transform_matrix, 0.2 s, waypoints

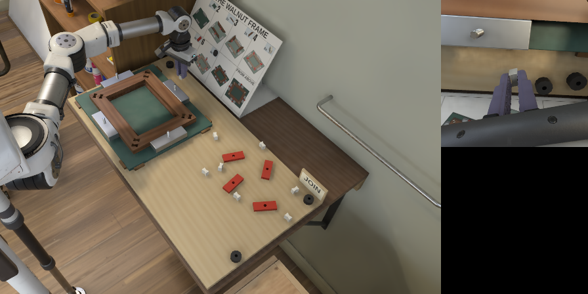R 815 296 68, 1 0 -100, -32 95 -1, 11. Base. Camera 260 -658 1028, 39 49 -78, 82 -58 5
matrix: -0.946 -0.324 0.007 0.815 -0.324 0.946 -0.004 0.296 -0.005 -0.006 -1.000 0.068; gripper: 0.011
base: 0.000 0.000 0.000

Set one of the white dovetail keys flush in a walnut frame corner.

matrix: -0.946 -0.325 0.006 0.815 -0.325 0.946 -0.005 0.296 -0.004 -0.007 -1.000 0.077; gripper: 0.000
